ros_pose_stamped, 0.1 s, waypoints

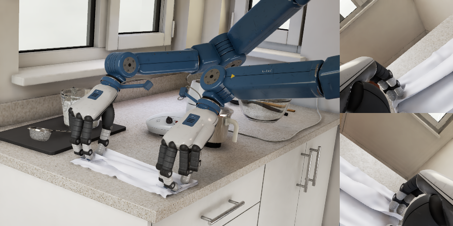R 546 -704 22, 1 0 -100, 100 -3 1, 33, tips 21 39 177, 33 93 178, 9 94 178, -14 57 93, -30 55 84. L 554 -399 22, -2 0 -100, -100 7 2, 36, tips 21 -37 176, 33 -95 178, 9 -95 178, -14 -57 93, -30 -56 85. Camera 1674 309 532, -81 -54 -24, -57 82 8
right_pose: {position: {x: 0.5456, y: -0.7044, z: 0.0216}, orientation: {x: 0.717, y: 0.697, z: 0.005, w: 0.004}}
right_gripper: {position: 0.0331}
right_thumb: {thumb_x: 0.0210, thumb_y: 0.0389, thumb_z: 0.1766}
right_index: {index_x: 0.0332, index_y: 0.0930, index_z: 0.1783}
right_middle: {middle_x: 0.0091, middle_y: 0.0936, middle_z: 0.1780}
right_ring: {ring_x: -0.0142, ring_y: 0.0569, ring_z: 0.0933}
right_little: {little_x: -0.0299, little_y: 0.0555, little_z: 0.0843}
left_pose: {position: {x: 0.5539, y: -0.3992, z: 0.0218}, orientation: {x: 0.682, y: -0.731, z: -0.009, w: 0.006}}
left_gripper: {position: 0.0361}
left_thumb: {thumb_x: 0.0214, thumb_y: -0.0374, thumb_z: 0.1765}
left_index: {index_x: 0.0334, index_y: -0.0945, index_z: 0.1780}
left_middle: {middle_x: 0.0090, middle_y: -0.0951, middle_z: 0.1776}
left_ring: {ring_x: -0.0137, ring_y: -0.0570, ring_z: 0.0933}
left_little: {little_x: -0.0303, little_y: -0.0559, little_z: 0.0846}

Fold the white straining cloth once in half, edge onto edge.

right_pose: {position: {x: 0.5456, y: -0.7045, z: 0.0178}, orientation: {x: 0.716, y: 0.697, z: 0.010, w: 0.007}}
right_gripper: {position: 0.0444}
right_thumb: {thumb_x: 0.0201, thumb_y: 0.0309, thumb_z: 0.1774}
right_index: {index_x: 0.0332, index_y: 0.0980, index_z: 0.1783}
right_middle: {middle_x: 0.0091, middle_y: 0.0981, middle_z: 0.1780}
right_ring: {ring_x: -0.0143, ring_y: 0.0568, ring_z: 0.0935}
right_little: {little_x: -0.0298, little_y: 0.0561, little_z: 0.0837}
left_pose: {position: {x: 0.5539, y: -0.3994, z: 0.0200}, orientation: {x: 0.681, y: -0.732, z: -0.002, w: 0.003}}
left_gripper: {position: 0.0451}
left_thumb: {thumb_x: 0.0214, thumb_y: -0.0330, thumb_z: 0.1764}
left_index: {index_x: 0.0334, index_y: -0.1013, index_z: 0.1779}
left_middle: {middle_x: 0.0090, middle_y: -0.0997, middle_z: 0.1776}
left_little: {little_x: -0.0299, little_y: -0.0560, little_z: 0.0835}
